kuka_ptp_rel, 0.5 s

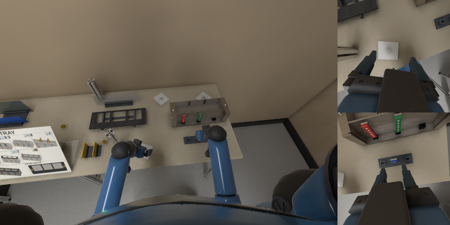R joints 2 -13 118 1 -80 -3, 444 -226 139, 42 0 -91, 1 -100 0, 44. L joints -15 -16 118 7 -76 -16, 409 104 125, 38 -22 -90, -50 -87 0, 94. Torso joints 845. Base. Camera 101 -7 908, 55 -6 -83, -10 -99 0

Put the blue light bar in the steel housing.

R: PTP_REL {A1 0.40, A2 2.26, A3 -8.06, A4 0.21, A5 5.76, A6 -0.53}
L: PTP_REL {A1 0.01, A2 0.07, A3 -0.08, A4 0.00, A5 -0.01, A6 -0.01}
